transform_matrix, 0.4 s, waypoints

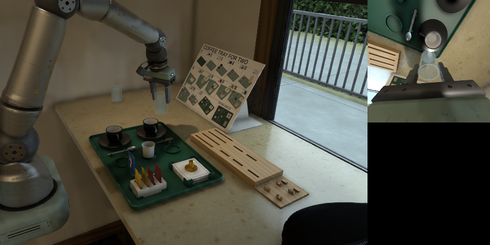R 540 133 146, 15 9 -98, -49 87 0, 49. Base. Camera 39 -835 566, 48 77 -43, 86 -51 3
matrix: -0.858 -0.490 0.153 0.540 -0.483 0.872 0.085 0.133 -0.176 -0.001 -0.984 0.146; gripper: 0.049
base: 0.000 0.000 0.000

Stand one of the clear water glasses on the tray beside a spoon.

matrix: -0.859 -0.489 0.150 0.518 -0.482 0.872 0.082 0.022 -0.171 -0.002 -0.985 0.131; gripper: 0.043
